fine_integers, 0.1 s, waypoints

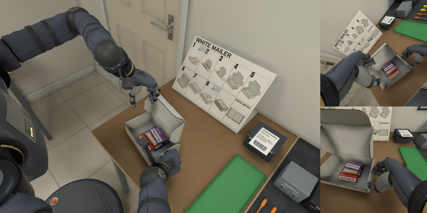R 451 -182 883, 0 58 -82, 99 -9 -7, 30, tips 15 24 125, 21 69 125, 4 69 125, -13 70 122, -28 72 109. L 457 -57 1069, -11 2 -99, -98 14 11, 49, tips 15 -15 125, 21 -78 125, 4 -80 125, -12 -80 122, -27 -82 109. Base. Camera 245 -478 1569, 37 55 -75, 84 -55 1
45089,-18225,88327,-19635,-17492,-5541,2952,1514,2447,12458,2064,6888,12527,413,6909,12537,-1262,6995,12159,-2760,7229,10913,45744,-5734,106928,20096,-23165,-1384,4943,1502,-1461,12469,2100,-7846,12541,390,-7961,12494,-1202,-8032,12166,-2707,-8204,10905,0,0,0

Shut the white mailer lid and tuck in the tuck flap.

45098,-17989,87525,-19658,-17467,-5613,3268,1265,2138,12470,2084,6903,12541,417,6886,12560,-1265,6989,12162,-2765,7210,10912,50806,-6207,107719,19956,-23219,-1380,4855,1498,-1403,12464,2103,-7918,12540,390,-7961,12594,-1206,-8108,12163,-2724,-8303,10920,6,1,7
